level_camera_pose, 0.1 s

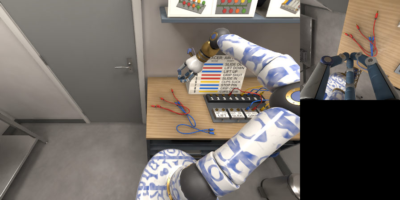R 177 440 525, -40 91 11, 88 41 -25, 2, tips 0 -10 147, 8 5 147, -7 4 146. Base. Head 0 50. Camera 736, 0 77 64, 100 0 0
R544610381460591511588541475002t500500500i500500500m500500500 B500500500 E500500

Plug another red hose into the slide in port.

Rt500499500i500500499m500501500
